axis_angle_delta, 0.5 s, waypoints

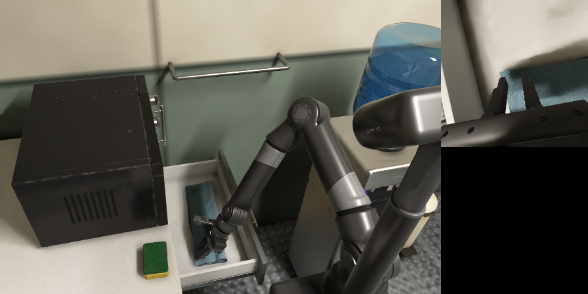R 381 370 670, 2 50 -87, 100 -4 0, 26. Camera -358 540 1824, 73 -22 -65, -25 -97 4

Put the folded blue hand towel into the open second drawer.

position: 2.5 -2.0 5.9
